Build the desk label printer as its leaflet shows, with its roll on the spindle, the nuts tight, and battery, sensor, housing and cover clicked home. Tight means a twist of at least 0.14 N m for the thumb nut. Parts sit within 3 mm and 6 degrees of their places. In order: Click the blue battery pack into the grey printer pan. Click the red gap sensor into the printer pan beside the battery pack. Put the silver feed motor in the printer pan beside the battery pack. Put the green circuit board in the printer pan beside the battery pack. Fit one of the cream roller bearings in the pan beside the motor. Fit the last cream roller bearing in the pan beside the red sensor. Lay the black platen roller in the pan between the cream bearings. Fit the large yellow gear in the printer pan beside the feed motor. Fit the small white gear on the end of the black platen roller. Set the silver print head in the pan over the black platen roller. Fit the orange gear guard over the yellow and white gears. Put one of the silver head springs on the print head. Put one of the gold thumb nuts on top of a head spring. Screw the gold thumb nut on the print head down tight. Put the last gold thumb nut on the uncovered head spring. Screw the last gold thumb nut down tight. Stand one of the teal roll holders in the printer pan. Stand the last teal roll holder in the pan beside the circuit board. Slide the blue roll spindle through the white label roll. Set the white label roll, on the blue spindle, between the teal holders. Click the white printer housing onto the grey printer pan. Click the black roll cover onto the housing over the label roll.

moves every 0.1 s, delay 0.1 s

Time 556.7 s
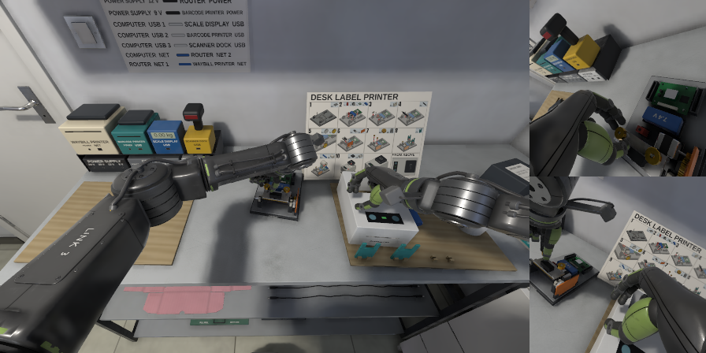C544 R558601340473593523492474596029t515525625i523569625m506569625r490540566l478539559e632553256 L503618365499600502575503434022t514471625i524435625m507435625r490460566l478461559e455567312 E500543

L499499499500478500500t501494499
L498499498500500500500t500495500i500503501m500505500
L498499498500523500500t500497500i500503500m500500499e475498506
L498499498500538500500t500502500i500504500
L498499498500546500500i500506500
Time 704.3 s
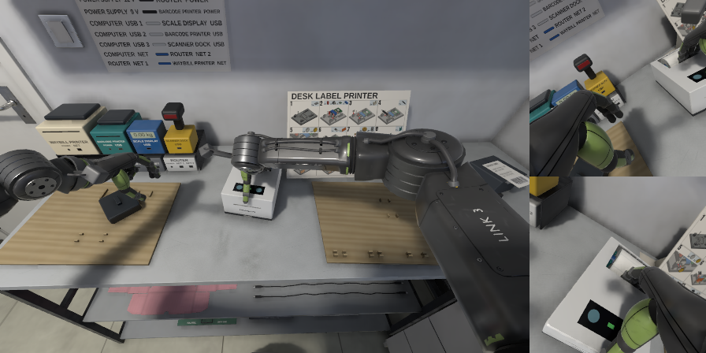C544 R491615366494600501517500599096t516476617i521613619m504611623r488614618l471608600e561554313 L426600347524596516480521404063t515492625i523414627m506414626r490460566l478461560e370561251 E500543

R501481499t499500500i500506496m500508494 L468489511497515507500
R501478499t500502501i500502500m500501500r500499501l500501499 L465492512496516507500
R506475498501499500500t500510505i500489507m500489507r500488507l500485509 L464499513497516507500m500499500
R512474496502498501500t500513507i500488508l500485509 L464505513498516507500
R522475493503497502500t500511506i500486508m500488506r500487504e528484495 L466513511498515508500
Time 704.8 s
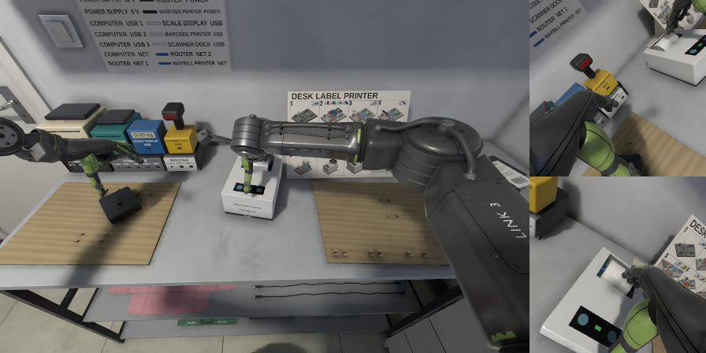C544 R492605366494600502517499599096t515478617i521618617m504617619r488615617l472608600e563549313 L409597353516599505455512412096t515512623i523394624m506394625r490460566l478461560e372563258 E500543

R532477490504496502500t500507503i500488504m500488502r500488501l500490504 L470520509499515508500
R541482487505495503500t500512502i500487503m500489501r500487500l500487502 L475528507499514508500
R547487485505494504500t500511501m500487500r500487500l500487501 L479535507500512507500
R550491484505494504500t500507500i500487500m500487500r500487500l500490500e557501476 L485535505500509505500
R551495484504495503500t500512500i500489500m500487501r500488500l500490499e555501471 L490531502500506504500
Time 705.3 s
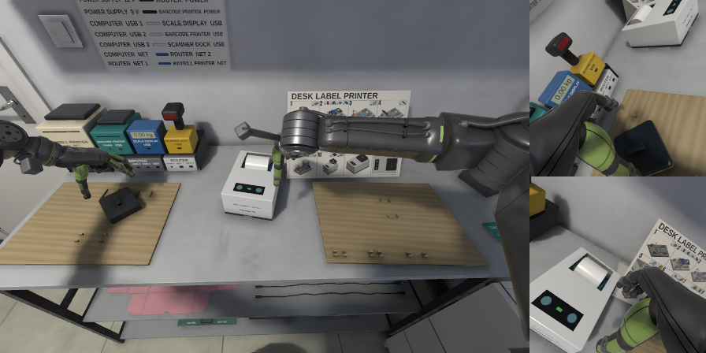C544 R512594360488599511508490599083t515498624i521596626m504595625r488591621l473581609e587544306 L391612359503600500431502428096t515512623i523394624m506394625r490460566l478461560e377568269 E500543

R551498483504495503500t500513500i500489499m500488500r500488500l500495500e552504466 L494522501500504503500
R551501483504495503500t500513500i500488500m499488500r500488500l500496500 L497514500500502502500
R551504483504494504500t500511500i500488500m499488500r500488500l500498500 L500507499
R551508484505494504500t500511500i500488500m500489500r500495500
R546510485505494504500t500511500i500495500m500495500r500496500
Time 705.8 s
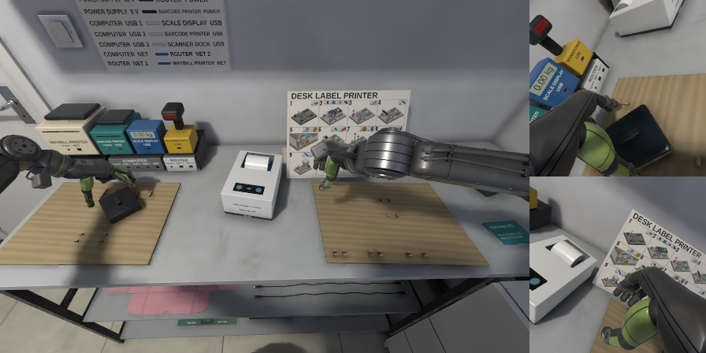C544 R537594352481597517499483598050t515513624i521578625m504577625r488574621l473573609e616547285 L388622360500600499427500432096t515512623i523394624m506394625r490460566l478461560e380572273 E500543

R539512487504494503500t500505500i500495500m500496500
R529511490503496503500t500504500
R519508493502497502500i500499500m500499500 L500499500
R510505496501498501500t501512498i500494499m500497499
Rt501506499i500497500m500498500
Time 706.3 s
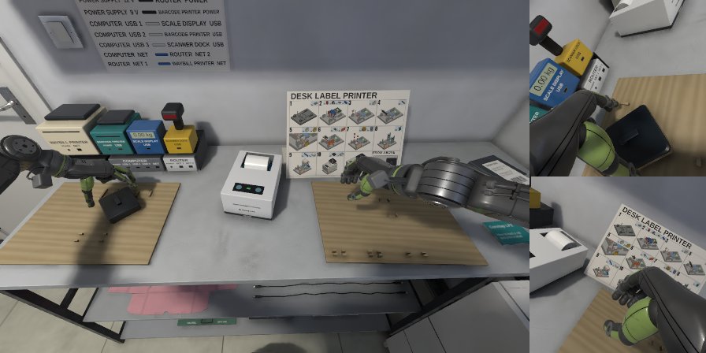C544 R555600347473594522491475596032t515523624i521570625m504570625r488570621l473572609e630553264 L388622360500600499427500432096t515512623i523394624m506394625r490460566l478461560e380572273 E500543

Rt501513497i500492499m500496499
Rt500495501i500502500m500501500
hold
Ri500505501m500503501
hold
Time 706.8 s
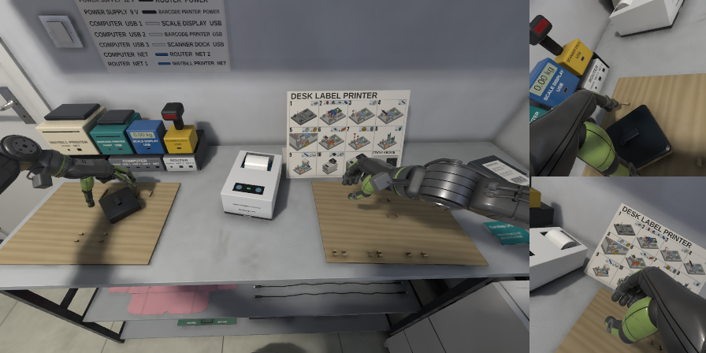C544 R556601347473594522491475596027t515526624i521568625m504569625r488570621l473572609e630553263 L388622360500600499427499432096t515512623i523394624m506394625r490460566l478461560e380572273 E500543

R500499500
hold
hold
hold
hold
hold
hold
hold
R500499499
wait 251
L501504499500501501500
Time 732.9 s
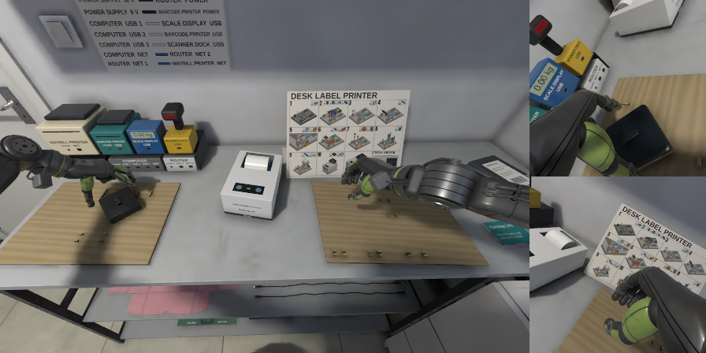C544 R555600347473594522491475596030t515525624i521569626m504570625r488570621l473572609e630553263 L388622360500600499427499432096t515512623i523394624m506394625r490460566l478461560e380572273 E500543

L501511499
L500518499
L500521499501500500500
L501516499
L501509498
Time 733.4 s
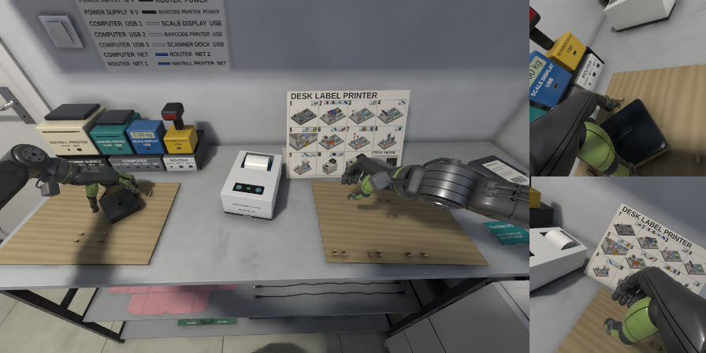C544 R555601347473594522491475596030t515525624i521569626m504570625r488570621l473572609e630553263 L388629360499600500426499432096t515512623i523394624m506394625r490460566l478461560e381575273 E500543

L500503499500500500500
hold
hold
hold
Lt500490501i500505501m500506500
hold
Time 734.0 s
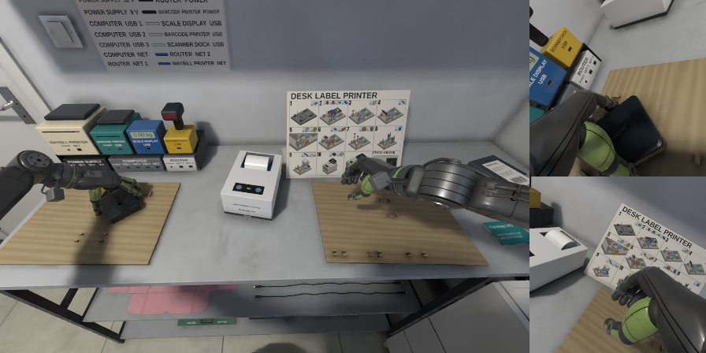C544 R555600347473594522491475596030t515525624i521569626m504570625r488570621l473572609e630553263 L388632360499600500426499433096t515512623i523394624m506394625r490460566l478461560e381576274 E500543

Lt500491501m500506500
Lt500498501i501498499m500506500
Lm500506500
Lm500505500
Lt500490502i500501500m500502500l501500499
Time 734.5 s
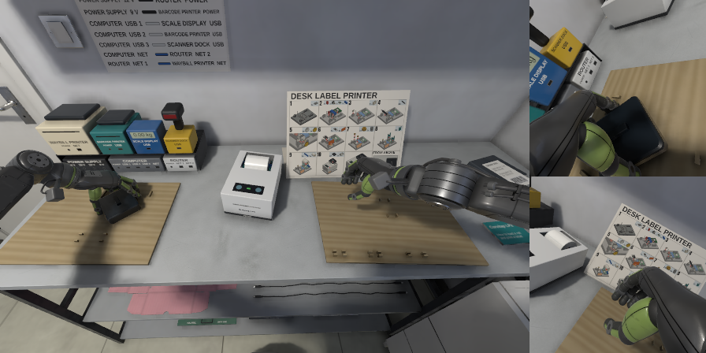C544 R555601347473594522491475596030t515525624i521569626m504570625r488570621l473572609e630553263 L388632360499600500426499432093t515508624i524398626m506403625r490460566l478461560e381576274 E500543

Lt500475502i499507502m500508500r500500498l501500498
Lt501462501i499514503m500515500r500500497l501500497
L501497499t502459499i499516503m500518499e499496501
L501493499i499516503m500520499r500500497l500500497
L504485500500499500500t501462499r500500497
L508476501500498500500l500500498
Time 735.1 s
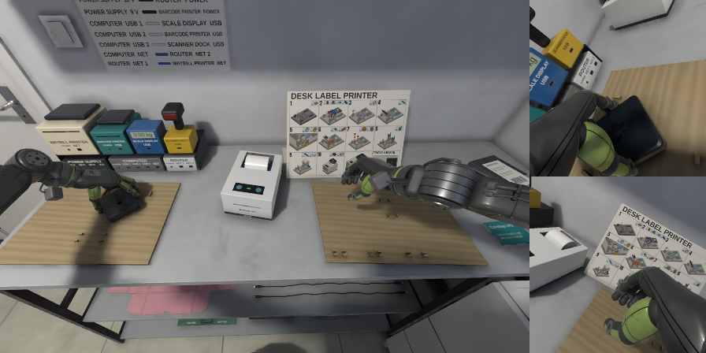C544 R555600347473594522491475596030t515525624i521569626m504570625r488570621l473572609e630553263 L388630360499600500426499432087t515503624i523400626m507402625r490460562l479460556e381575273 E500543

L514467503501497500500r500500497l501499498
L522460505501495499500
L529460508500494499500r500499497l500499498
L536463510500493499500
L542469511500493498500r500499498l500500498
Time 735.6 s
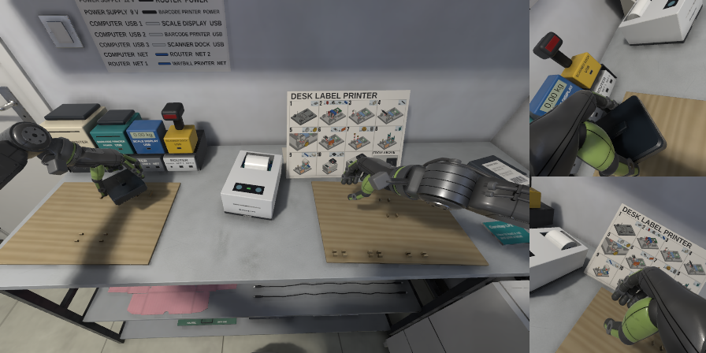C544 R555600347473594522491475596030t515525624i521569626m504570625r488570621l473572609e630553263 L399612364500600500433500426087t515503624i523399626m507402625r490460558l479459553e379570273 E500543

L546475512501493498500e507494514
L549480513501492499500e509493516
L551485514501492499500t501463499r499499499l500499499
L552489514501493499500
L552493514500493499500
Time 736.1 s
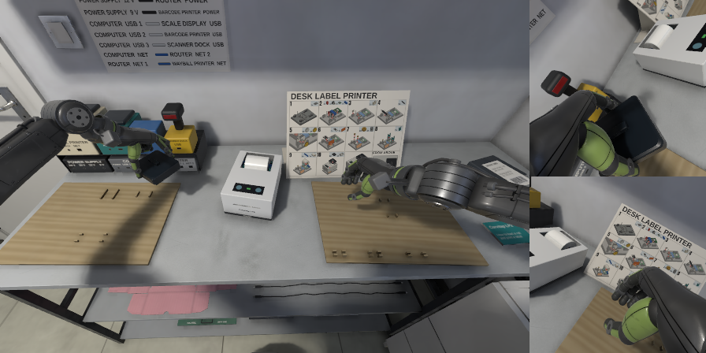C544 R555601347473594522491475596030t515525624i521569626m504570625r488570621l473572609e630553263 L425601371502600502444503417087t515503624i523399626m507402625r490459557l479459551e383567281 E500543

L552495514500493499500r500498499
L552497513501493499500
L553498513502492499500
L552500513501492499500
L552500514501493498500e534500525
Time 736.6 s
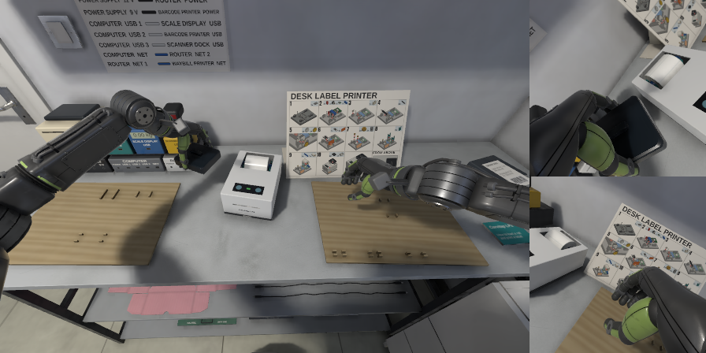C544 R555601347473594522491475596030t515525624i521569626m504570625r488570621l473572609e630554263 L454600379504600503456504410087t515503624i523399626m507402625r490457556l478458551e396568294 E500543

L552501514501493498500e537496525
L552500514501492499500e541498523
L551499513502491499500e543498521
L548501512502491499500
L541503511502491499500
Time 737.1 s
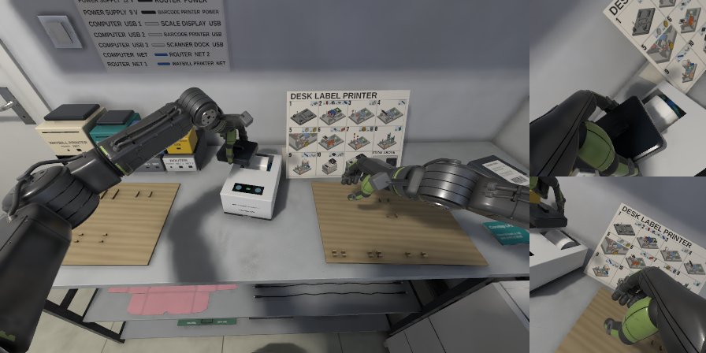C544 R555601347473594522491475596030t515525624i521569626m504570625r488570621l473572609e630553263 L483601387505600505470507405087t515503624i523399626m507402625r490457556l478458551e417567307 E500543

L531506507501493499500
L520510504501495500500
L510511502501497500500
L503510500
L499506499
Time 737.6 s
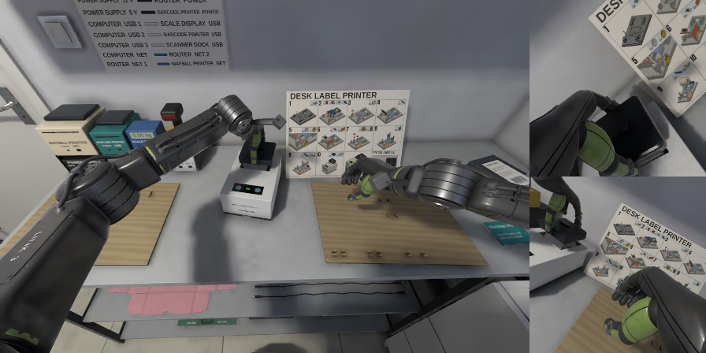C544 R555601346473594522491475596030t515525624i521569626m504570625r488570621l473572609e629553263 L496606391505600507480508402087t515503624i523399626m507402625r490457556l478458551e432568311 E500543

L498502499
hold
hold
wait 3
L498499499
hold
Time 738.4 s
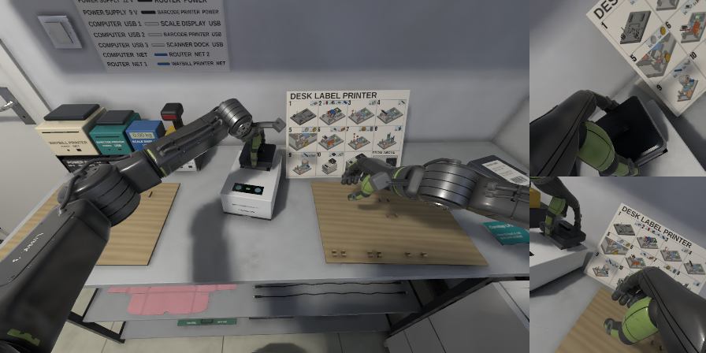C544 R555601347473594522491475596030t515525624i521569626m504570625r488570621l473572609e629553263 L496607391506600507480508402087t515503624i523399626m507402625r490457556l478458551e432569311 E500543

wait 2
L499499498
L498501497499500499500i500517503m499521499
L498502497499499498500
L498503498
L498503498
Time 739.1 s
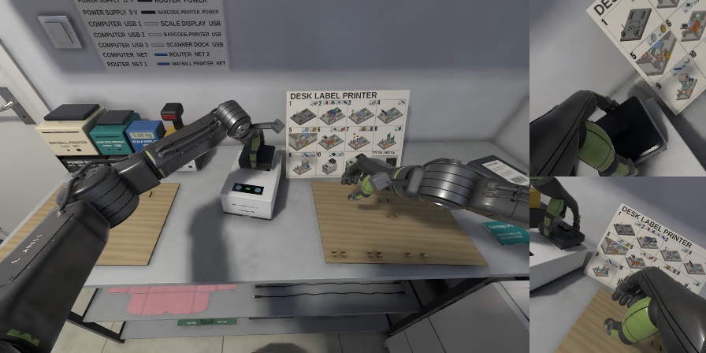C544 R555601347473594522491475596030t515525624i521569626m504570625r488570621l473572609e629553263 L495608390507600506481508402087t515503624i524400626m506402625r490457556l478458551e432570310 E500543

L497501499
L498500499500500501500
L499500499501500503500
L500500499501500504500
R499499499 L500500497500500503500
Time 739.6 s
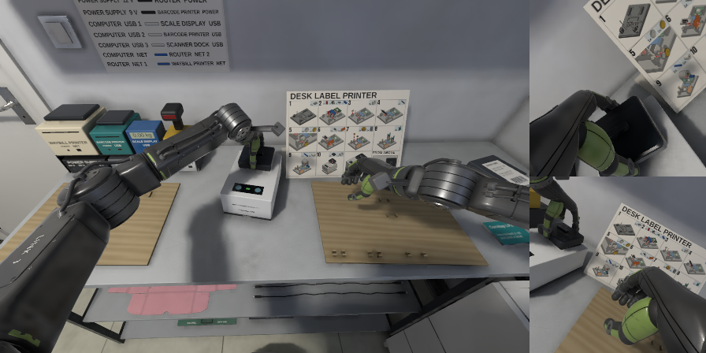C544 R555601347473594522491475596030t515525624i521569626m504570625r488570621l473572609e629553263 L495610390505600507481508402087t515503624i524400626m506402625r490457556l478458551e432570310 E500543

L500500497498500502500
L500501499496500501500
L500502500495500501500
L500502500496500501500
L499503500497500500500
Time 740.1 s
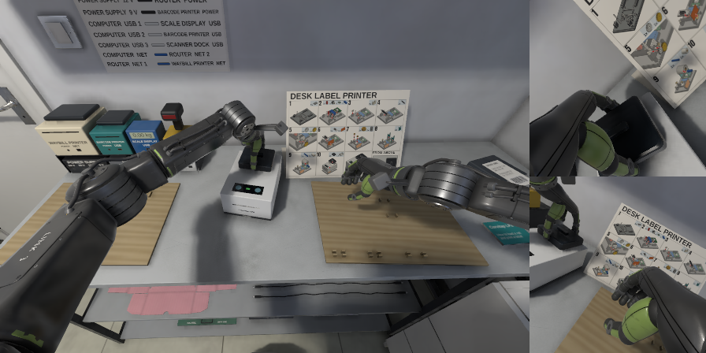C544 R555601347473594522491475596030t515525624i521569626m504570625r488570621l473572609e629553263 L495611390501600501481501402087t515503624i524400626m506402625r490457556l478458551e435569311 E500543

L499505500
L499506499
L499508499
L499509499
L499499499500500500500
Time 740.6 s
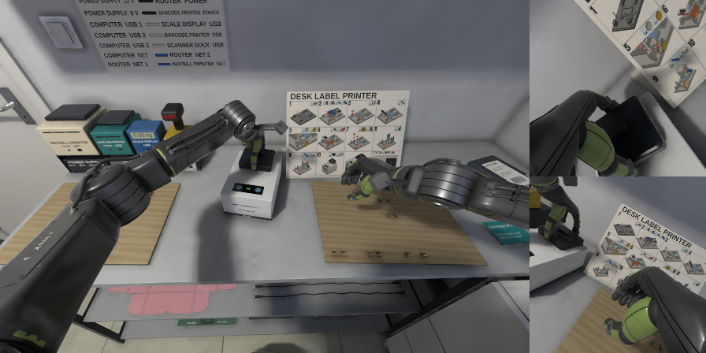C543 R555601347473594522491475596030t515525624i521569626m504570625r488570621l473572609e630554264 L495612391501600501481501402087t515504624i524400626m506403625r490457556l478458551e437569312 E500543

hold
L499500499499500500500
hold
L499500499
hold
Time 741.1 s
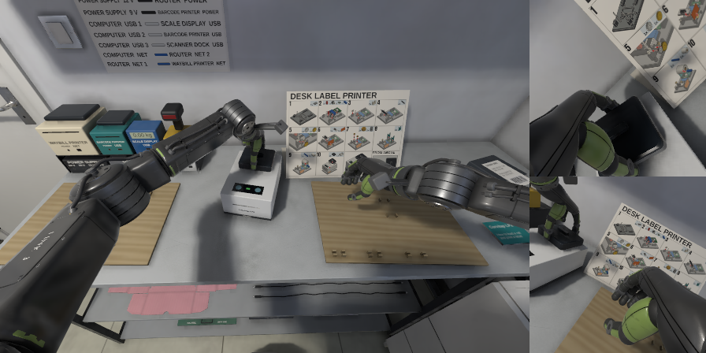C544 R555601347473594522491475596030t515525624i521569626m504570625r488570621l473572609e629554263 L495611391501600500481501402087t515504624i524400626m506403625r490457556l478458551e437569311 E500543

Lt501476501i499510502m500514500
Lt500494501i500502501m500503500
Lt500502500i500499500m500499500
Lt500503500i500498499m500497500
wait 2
Lm500499500
hold
L499499498t500498501
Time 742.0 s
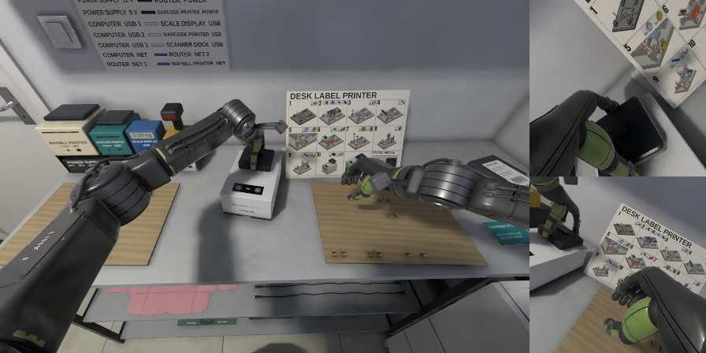C544 R555601347473594522491475596030t515525624i521569626m504570625r488570621l473572609e629553263 L495611391501600500481500402095t514509624i523398626m506399625r490457556l478458551e437569311 E500543

L499496498
L499492498i501499500
L498483497
L497474497t500498500
L494465495t500501500m500498500r500501502l500501501
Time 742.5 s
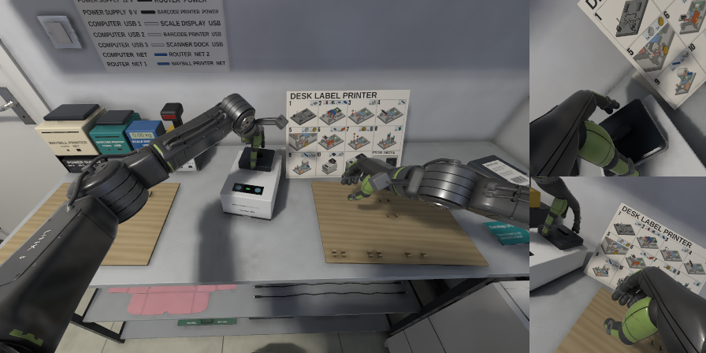C544 R555601346473594522491475596030t515525624i521569626m504570625r488570621l473572609e629554263 L495607390501600500481500402093t514507624i524398626m506399625r490457556l478458551e436568311 E500543

L489461492i500501500r500504504l501503503
L482461488t500503500i499500500r500501505l500502505
L475466483r500501503
L467476477r500499505l500500502e465492492
L463488474l501500502e460496488
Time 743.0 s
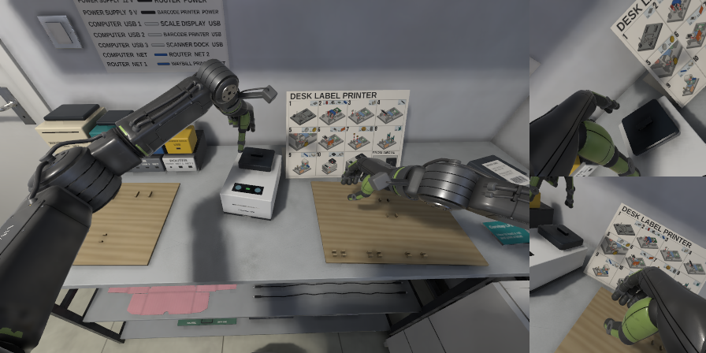C544 R555601347473594522491475596030t515525624i521569626m504570625r488570621l473572609e629554263 L488589385501600500481500402096t514510624i524399626m506397625r490459561l478461555e427560311 E500543

L465498476e462503485
L471505479r500500502e470508486
L479507485i500499500l500500502
L487505491r500501501
Lr500501501l500500502
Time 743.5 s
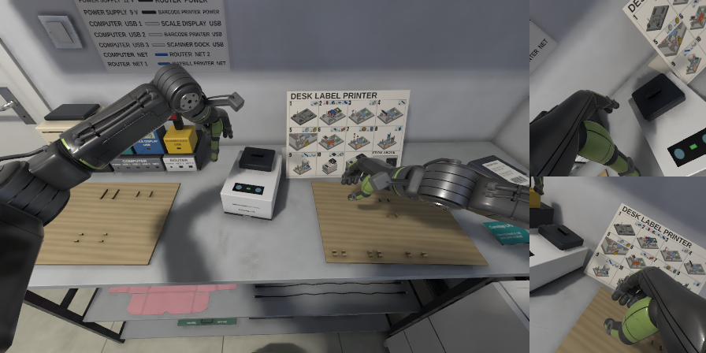C544 R555601347473594522491475596030t515525624i521569626m504570625r488570621l473572609e630554263 L471588374501600500481500402096t515509624i523398625m506397625r490459565l479461558e409562304 E500543

hold
L500499499
hold
hold
hold
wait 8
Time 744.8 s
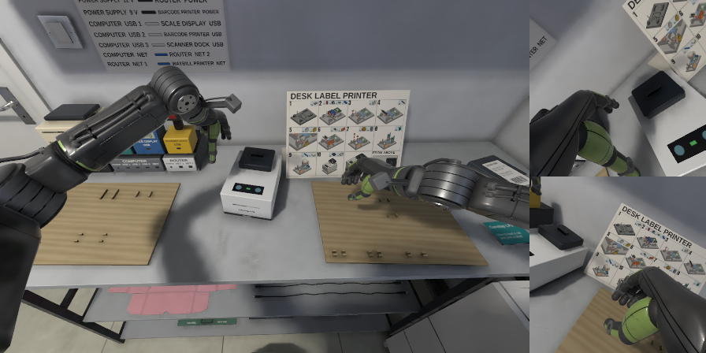C544 R555601347473594522491475596030t515525624i521569626m504570625r488570621l473572609e630554263 L470589373501600499481500402096t515509624i523397625m506397625r490460566l479461560e408562303 E500543

hold
Lt501500500
